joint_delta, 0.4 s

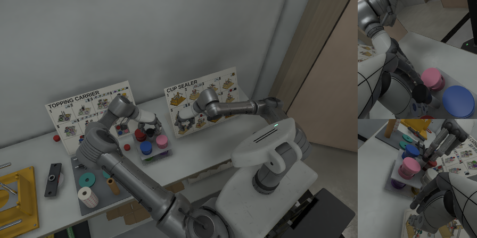R joints 36 49 -40 129 56 -73 15, 545 -128 113, 0 0 -100, 57 82 0, 11, tips 16 37 134, 26 64 135, 7 64 135, -11 44 71. L joints 104 38 -129 76 -6 57 66, 618 43 163, 1 0 -100, 53 85 1, 33, tips 14 -24 134, 27 -74 135, 6 -73 135, -11 -47 60. Torso joints 653. Base. Camera 2 368 1203, 45 -37 -81, -65 -76 -1

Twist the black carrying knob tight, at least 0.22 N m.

R500500500500500500500501t500499500r500500500 L483472523437455601431485t501472491i497514496m500512495r500501500 B500500500
